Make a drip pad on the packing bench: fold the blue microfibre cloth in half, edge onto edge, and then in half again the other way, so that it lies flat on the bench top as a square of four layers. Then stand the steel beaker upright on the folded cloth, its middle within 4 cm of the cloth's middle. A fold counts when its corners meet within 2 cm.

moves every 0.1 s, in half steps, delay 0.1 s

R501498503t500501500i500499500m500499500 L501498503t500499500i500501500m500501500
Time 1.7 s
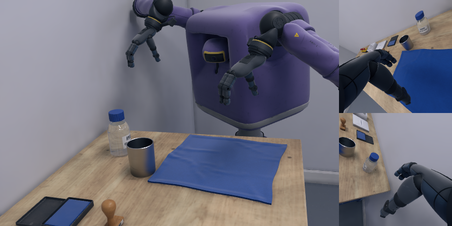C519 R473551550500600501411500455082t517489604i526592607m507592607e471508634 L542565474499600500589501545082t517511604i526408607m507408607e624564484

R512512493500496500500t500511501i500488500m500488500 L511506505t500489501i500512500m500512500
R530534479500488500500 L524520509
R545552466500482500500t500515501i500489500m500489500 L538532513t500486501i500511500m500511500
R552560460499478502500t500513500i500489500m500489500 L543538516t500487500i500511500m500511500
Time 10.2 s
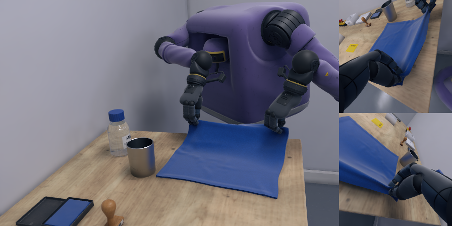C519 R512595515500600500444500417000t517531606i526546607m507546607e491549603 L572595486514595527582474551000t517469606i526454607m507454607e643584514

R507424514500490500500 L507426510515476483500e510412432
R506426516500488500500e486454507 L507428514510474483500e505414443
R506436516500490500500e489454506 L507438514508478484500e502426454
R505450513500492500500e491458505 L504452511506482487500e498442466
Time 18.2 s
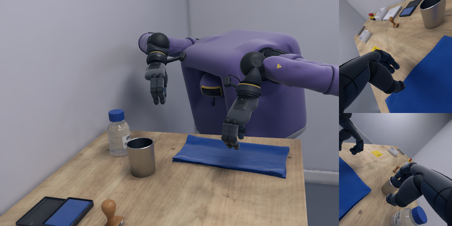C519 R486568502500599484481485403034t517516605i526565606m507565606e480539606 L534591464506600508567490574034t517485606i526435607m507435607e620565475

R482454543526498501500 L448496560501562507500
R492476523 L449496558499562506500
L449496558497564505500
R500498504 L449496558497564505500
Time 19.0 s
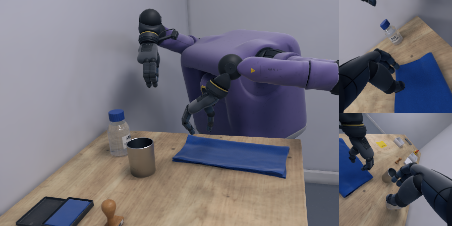C519 R482560510500600500482500402034t517516605i526565606m507565606e482534606 L512591486503600502600497494034t517485606i526435607m507435607e607557470

L457514550498554504500e438468495
L473536534498534504500e457482498
R503496504 L491546515499516502500e478496499
L500532504
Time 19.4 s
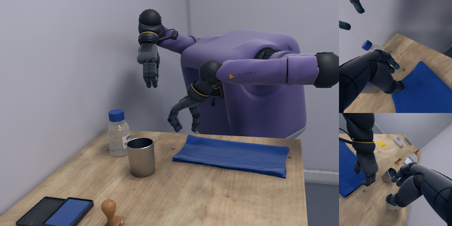C519 R482560510500600499482500402034t517516605i526565606m507565606e482534606 L503597496500600499590499457034t517485606i526435607m507435607e595551469

L501508503
hold
hold
L501500503
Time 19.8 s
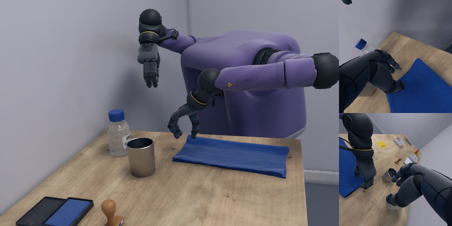C519 R482560510500600500482500402034t517516605i526565606m507565606e482534606 L503600496500600500590499456034t517485606i526435607m507435607e594551469

L498514504
L496530505499500502500
L495534506
L497528505
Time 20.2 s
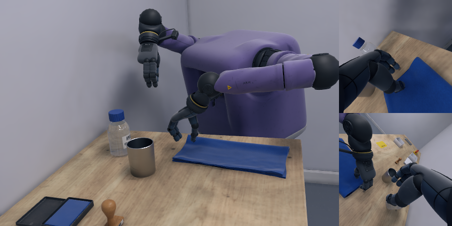C519 R482560510500600499482500402034t517516605i526565606m507565606e482534606 L502603496500600499590500456034t517485606i526435607m507435607e594552469

L500520504
L501514503502500501500
L501508503
L501506503
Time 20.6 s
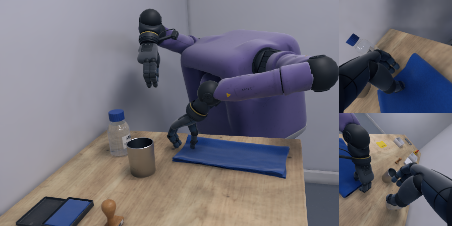C519 R482560510500600500482500402034t517516605i526565606m507565606e482534606 L502609497500600500590501456034t517485606i526435607m507435607e593553468

L501504503
L501504503
hold
hold
Lt500495500i500505500m500505500
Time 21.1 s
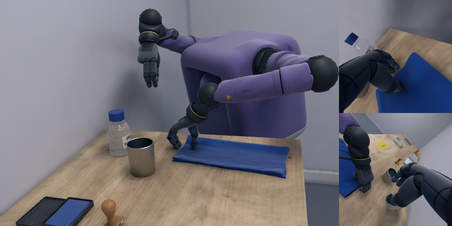C519 R482560510500600499482500402034t517516605i526565606m507565606e482534606 L502610497500600500590501456034t517485606i526435607m507435607e592553468

hold
Lt500495500i500505500m500505500
Lt500495500i500505500m500505500
L501502503t500494500i500505500m500505500
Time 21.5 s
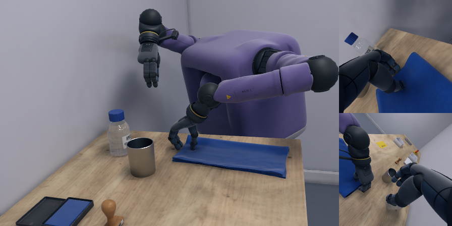C519 R482560510500600500482500402034t517516605i526565606m507565606e482534606 L502610497500600500590500456027t517484606i526441607m507441607e592553468

Lt500499500i500505500m500505500
Li500505500m500505500
Li500505500m500505500
Li500505500m500505500
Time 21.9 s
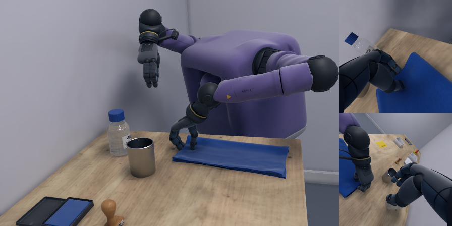C519 R482560510500600500482500402034t517516605i526565606m507565606e482534606 L502610497500600500590500456020t517483606i526448607m507448607e592553468

Li500505500m500505500
Li500505500m500505500
Li500505500m500505500
Li500505500m500505500
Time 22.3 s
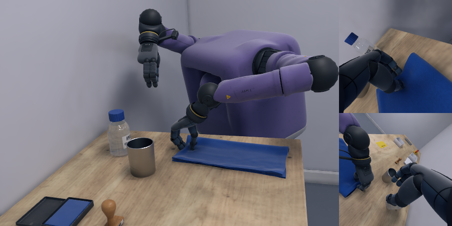C519 R482560510500600499482500402034t517516605i526565606m507565606e482534606 L502610497500600500590500456014t517483606i526453607m507453607e592553468

Li500505500m500505500
Lt500494500i500502500m500502500
Lt501482497i500508496m500504498
Lt502470491i500515491m500508495
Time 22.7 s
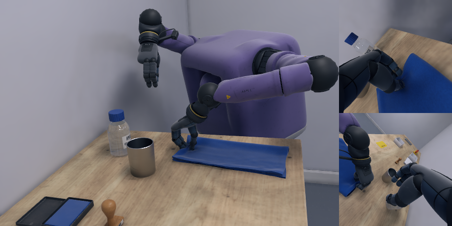C519 R482560510500600499482500402034t517516605i526565606m507565606e482534606 L502610497500600500590500456006t517480606i526458606m507458606e592553468

Lt503465486i500519487m500511494
Lt503469487
hold
Lt503470487i500519487m500511494
hold
Li500520487m500512494
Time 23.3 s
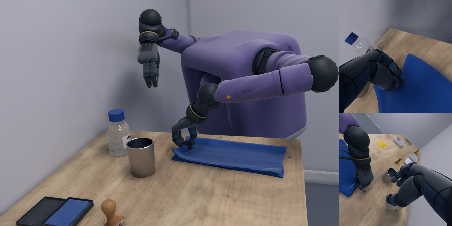C519 R482560510500600499482500402034t517516605i526565606m507565606e482534606 L502610497499600500590501456000t517474605i526459606m507459606e592553468

L505496503t503470487
L514480498501500503500
L526460492502500505500t503469487i500520487e535496505
L534442489504500506500
L534438489502500505500
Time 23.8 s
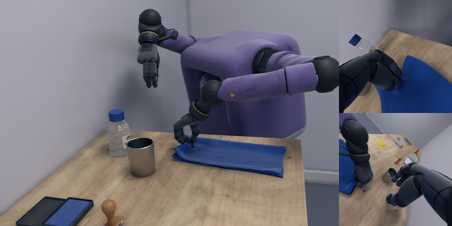C519 R482560510500600499482500402034t517516605i526565606m507565606e483533606 L505604495497600501590503456000t517474605i526459607m507459607e600553469

L528450491502500505500t503469486
L520460494
L512478497
hold
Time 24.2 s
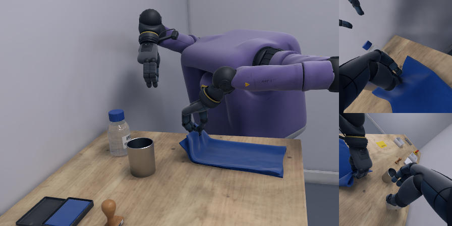C519 R482560510500600500482500402034t517516605i526565606m507565606e482533606 L510596493494600503590507456000t517474605i526459607m507459607e605555470

L501496503500500500500
hold
hold
L526484492505500509500
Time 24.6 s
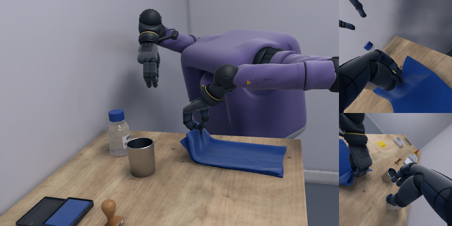C519 R482560510500600500482500402034t517516605i526565606m507565606e482533606 L511595493494600503590507456000t517474605i526459607m507459607e606555470

L554472479509502518500
L573466472510502525500
L576466469512500526500t503469486
L577472468514500526500
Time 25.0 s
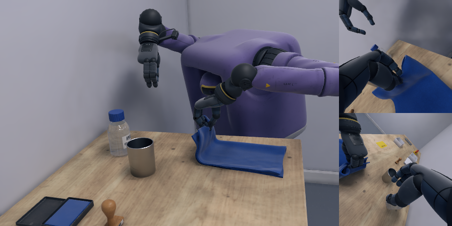C519 R483560510500600500482500402034t517516605i526565606m507565606e482533606 L520590488483598508588519456000t517473605i526459607m507459607e619564474

L580484467514500526500i500521486
L582498466514500526500
L582510466512502526500
L579522468512502526500
